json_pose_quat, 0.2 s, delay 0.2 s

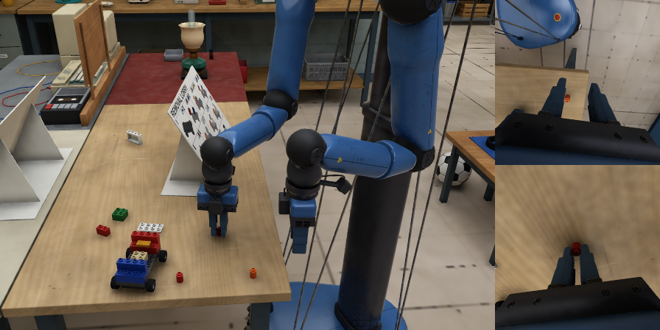R 399 25 21, 0 1 -100, -88 48 0, 14. L 292 243 117, 0 0 -100, 39 92 0, 38. Base. Camera 691 916 737, -33 -81 -49, -93 38 1
{"right": {"position": [0.399, 0.025, 0.021], "rotation": [0.005, -0.512, 0.859, 0.004], "gripper": 0.014}, "left": {"position": [0.292, 0.243, 0.117], "rotation": [0.000, 0.201, 0.980, -0.002], "gripper": 0.038}, "base": [0.000, 0.000, 0.000]}

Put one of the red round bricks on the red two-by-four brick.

{"right": {"position": [0.400, 0.027, 0.044], "gripper": 0.000}}
